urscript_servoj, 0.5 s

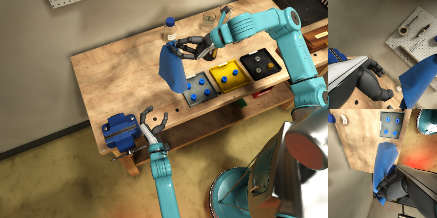R joints 131 48 -83 103 -96 73 54, 594 -201 1306, 98 18 0, -3 17 -98, 0, tips 11 40 124, 21 47 124, 2 49 125. L joints 78 34 -74 93 -109 9 -89, 602 -32 1094, -5 -100 -7, -100 5 3, 50, tips 15 -14 124, 21 -79 125, 4 -80 126. Torso joints 267. Camera 406 324 1919, 19 -41 -89, -93 -37 -3
servoj([2.2912, 0.8442, -1.4536, 1.7914, -1.6818, 1.2758, 0.9487]) # right
rq_move(255) # right
set_thumb([0.011, 0.040, 0.124]) # right
set_index([0.021, 0.047, 0.124]) # right
set_middle([0.002, 0.049, 0.125]) # right
servoj([1.3698, 0.5860, -1.2858, 1.6234, -1.9018, 0.1599, -1.5542]) # left
rq_move(122) # left
set_thumb([0.015, -0.014, 0.124]) # left
set_index([0.021, -0.079, 0.125]) # left
set_middle([0.004, -0.080, 0.126]) # left
set_torso([0.267])

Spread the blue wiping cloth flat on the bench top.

servoj([2.2855, 0.8758, -1.4206, 1.7888, -1.6131, 1.2616, 0.8501]) # right
set_thumb([0.021, 0.077, 0.104]) # right
set_index([0.018, 0.023, 0.111]) # right
set_middle([0.005, 0.036, 0.118]) # right
servoj([1.3682, 0.5865, -1.2813, 1.6355, -1.9059, 0.1667, -1.5504]) # left
rq_move(138) # left
set_thumb([0.015, -0.021, 0.123]) # left
set_index([0.021, -0.075, 0.125]) # left
set_middle([0.004, -0.077, 0.125]) # left
